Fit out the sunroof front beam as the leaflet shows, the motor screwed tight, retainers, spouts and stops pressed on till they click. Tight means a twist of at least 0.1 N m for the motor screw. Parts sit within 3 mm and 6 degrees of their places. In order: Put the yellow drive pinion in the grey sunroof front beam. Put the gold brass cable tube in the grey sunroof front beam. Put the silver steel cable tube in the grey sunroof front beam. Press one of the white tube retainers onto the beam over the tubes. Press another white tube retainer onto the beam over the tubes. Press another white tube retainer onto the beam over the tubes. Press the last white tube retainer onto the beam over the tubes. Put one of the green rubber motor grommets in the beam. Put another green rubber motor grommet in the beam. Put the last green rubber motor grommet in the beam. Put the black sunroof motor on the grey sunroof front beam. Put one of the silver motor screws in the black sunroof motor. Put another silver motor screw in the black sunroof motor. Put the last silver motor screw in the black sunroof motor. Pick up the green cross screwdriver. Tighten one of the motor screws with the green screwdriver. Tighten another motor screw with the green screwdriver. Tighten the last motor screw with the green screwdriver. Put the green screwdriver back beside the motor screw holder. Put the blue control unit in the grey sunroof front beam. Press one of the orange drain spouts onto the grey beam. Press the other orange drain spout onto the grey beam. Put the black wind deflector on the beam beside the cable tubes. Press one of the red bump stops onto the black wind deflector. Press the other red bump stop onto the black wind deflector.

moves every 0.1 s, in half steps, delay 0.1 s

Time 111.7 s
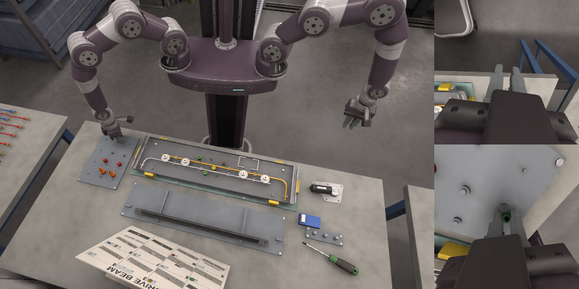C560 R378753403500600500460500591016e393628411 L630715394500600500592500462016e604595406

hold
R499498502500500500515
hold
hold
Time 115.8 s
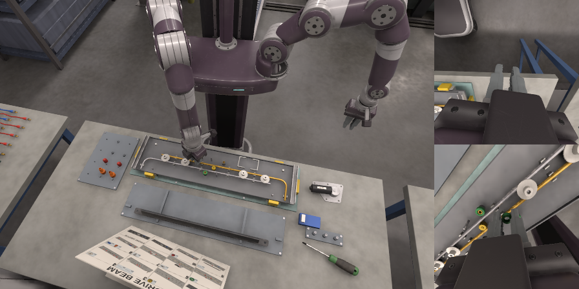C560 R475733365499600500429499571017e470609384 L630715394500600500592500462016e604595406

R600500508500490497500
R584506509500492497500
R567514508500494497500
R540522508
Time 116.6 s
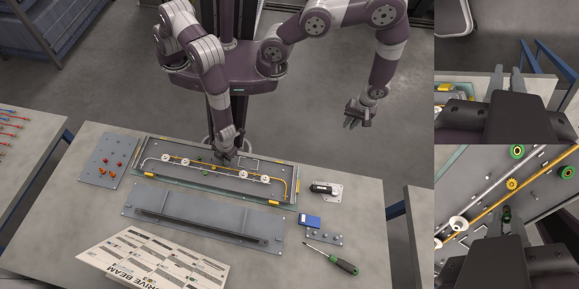C560 R502738367500600500423500564017e488616388 L630715394500600500592500462016e604594406

R499498502
hold
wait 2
R496498502
hold
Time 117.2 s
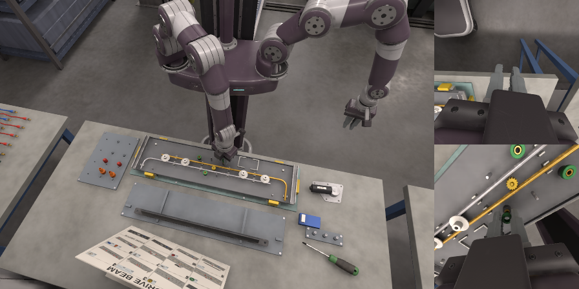C560 R502738367500600500423500564017e488616388 L630715394500600500592500462016e604595406

hold
hold
R499504502
R499508502
R498508499
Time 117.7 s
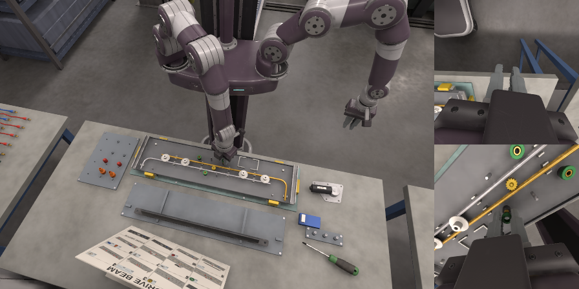C560 R502739367500600500423500564017e488616387 L630715394500600500592500462016e604595406

R498506499
R499502502
R499500504
hold
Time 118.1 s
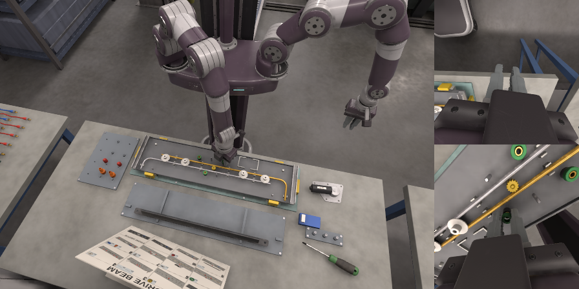C560 R502740367500600500423500564017e488618387 L630715394500600500592500462016e604595406

R498500503
R496500502
R496500499
R498500499
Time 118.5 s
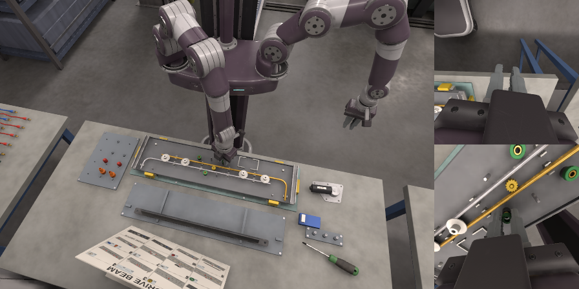C560 R502740367500600500423500564017e488618387 L630715394500600500592500462016e604595406

hold
R500500503
R502500504
R500500503
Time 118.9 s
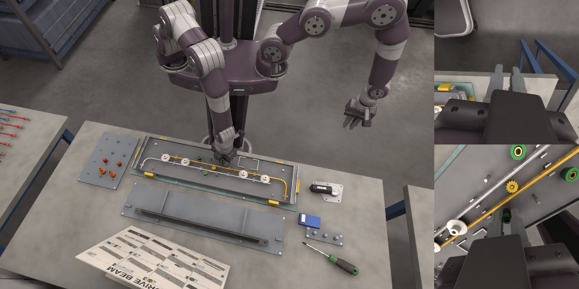C560 R502741367500600500423500564017e488618387 L630715394500600500592500462016e604595406

R499500502
hold
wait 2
R500498500
hold
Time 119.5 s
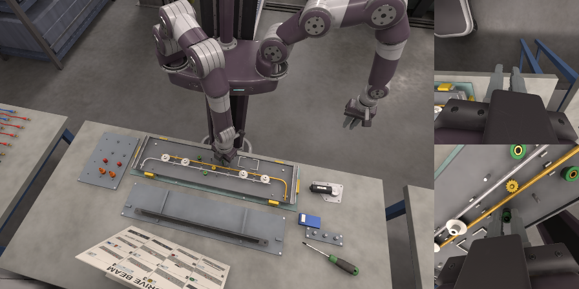C560 R502741367500600500423500564017e489618387 L630715394500600500592500462016e604595406

R500498503
R498498503
R498500503
R496500502
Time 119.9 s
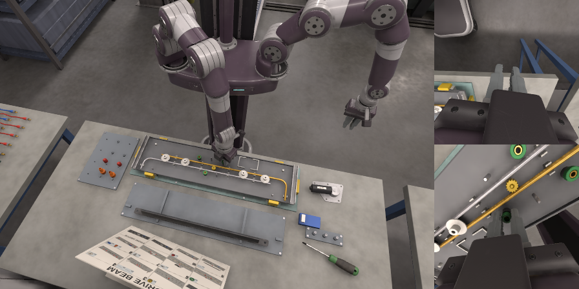C560 R502741367500600500423500564017e489618387 L630715394500600500592500462016e604595406

hold
R497500500
R500500500
hold
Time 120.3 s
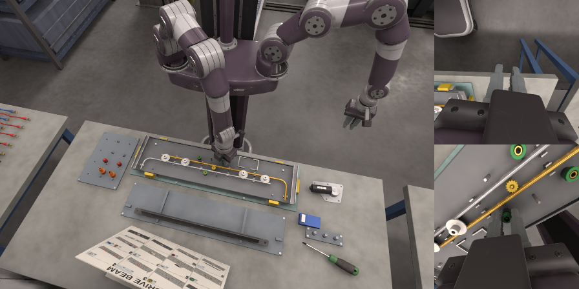C560 R502741367500600500423500564018e488618387 L630715394500600500592500462016e604595406

R500500503
hold
R499502502
hold
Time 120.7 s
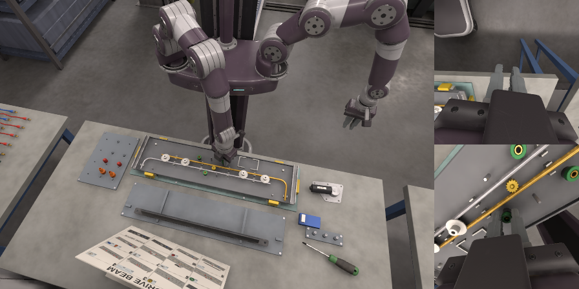C560 R502741367500600500423500564018e489618387 L630715394500600500592500462016e604595406

hold
hold
R498500503
R498504503
R499504502
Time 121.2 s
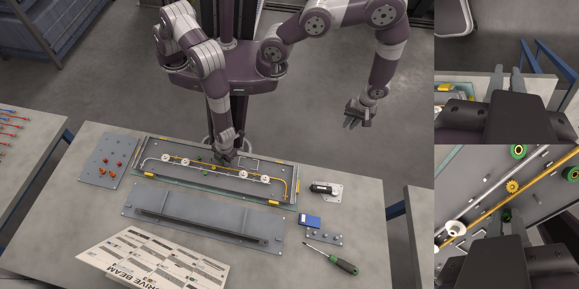C560 R502742367500600500423500564019e489619387 L630715394500600500592500462016e604595406

hold
hold
R497500500500500500505 L493502492500526500539
R499494502 L489504479500552500500
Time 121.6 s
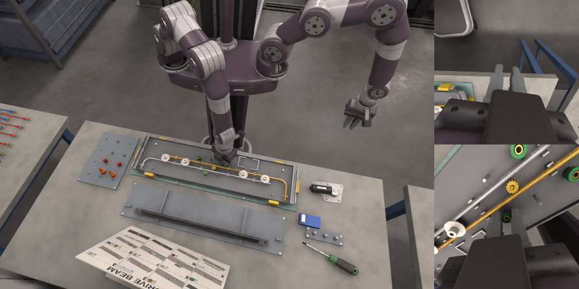C560 R502742367500600500423500564019e489619386 L630715394500600500591500459016e604595406

R499470502 L484506468500572500500
R494442501 L480508464500586500500
R482422501500506500500 L478508463497592500500
R463414502500512500500 L478508463497592500500
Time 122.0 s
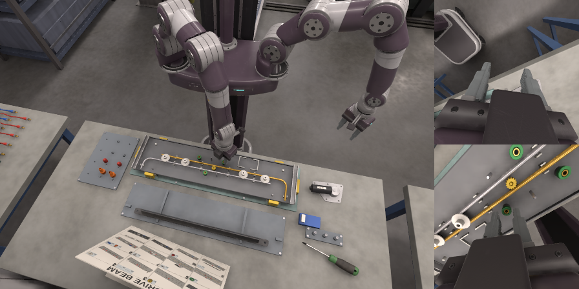C560 R501734367500600500424500564024e487614388 L626718386500600500553500415055e603596400

R433438502500522500500 L480508464500590500500
R406468498502532501500 L481508463500590500500
R394484497502536501500 L479510461499590502500
R393492498502536501500 L479510461499590502500
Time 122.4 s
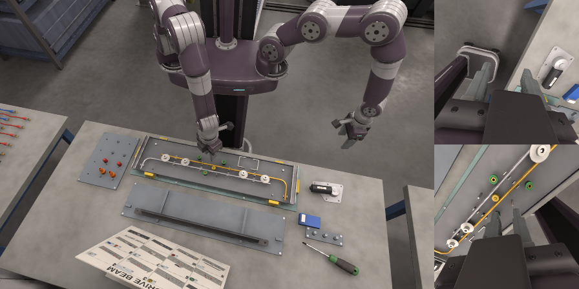C560 R485722366500600500437500578024e476601391 L622720377500600500486500401055e600598394

R392494503502536501500 L481508463497590500500
R391494507502538501500 L481508463497592500500
R391494510500538503500 L481508463498592499500
R390494512500540503500 L481508463498590499500
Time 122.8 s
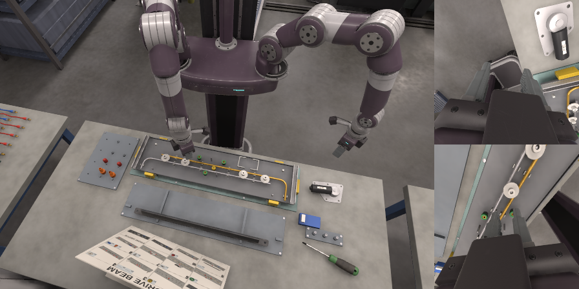C560 R462721366501600501461500592024e460598389 L618722368499600500425500434055e598601388

R392494516499540502500 L481508463500590500500
R393494524500540503500 L482508461499592502500
R394494530500540503500 L482508464499590502500
R396494534500540503500 L481510465498590499500
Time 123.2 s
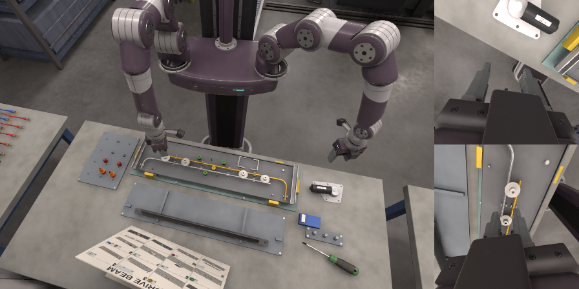C560 R439720369501600500490500600024e444597391 L614725359499600500400499499055e595604382

R400494542500540503500 L480508464498590499500
R401494547500540503500 L481508463499592502500
R404494553502540501500 L482508464499590502500
R407494559502542501500 L481510463499590502500
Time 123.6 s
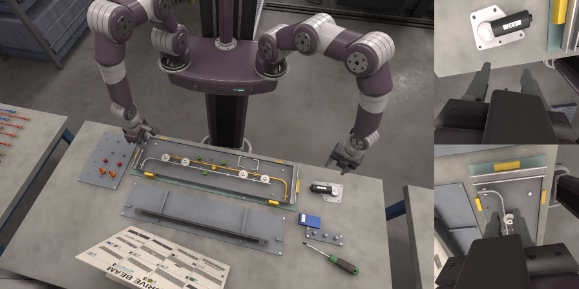C560 R417719378501600500521500598024e429596397 L610727351500600501423499564055e591608376

R410494565500540503500 L481508463498590499500
R415494568500540503500 L482508464498588499500
R418494573503540502500 L484508468499580502500
R422496576503538502500 L487506475499566502500
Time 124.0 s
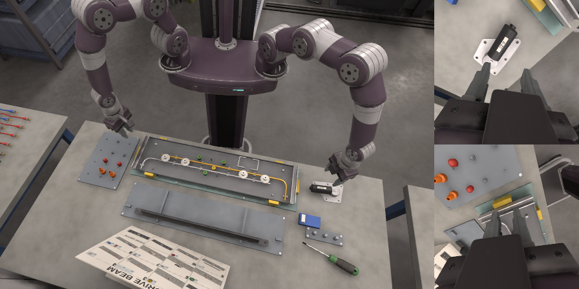C560 R398717391501600499549500587024e416595407 L606730342500600501481499598055e588612371

R422496579502538501500 L492504481497548500500
R425494581502538501500 L494502488498532499500
R429494582502536501500 L496500495500516500500
R432494582502536501500
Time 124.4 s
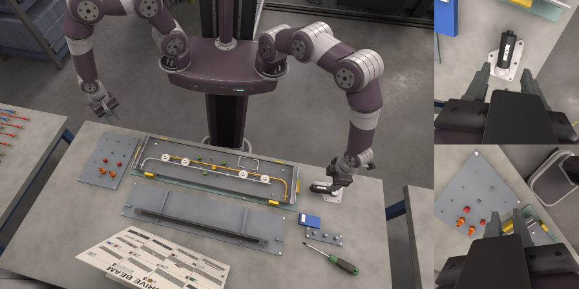C560 R381716408501600499572500570024e406595419 L605731338500600501514499599055e586614369

R441494573503532502500
R450496562503526502500
R463496548502520501500
R477498533502514501500
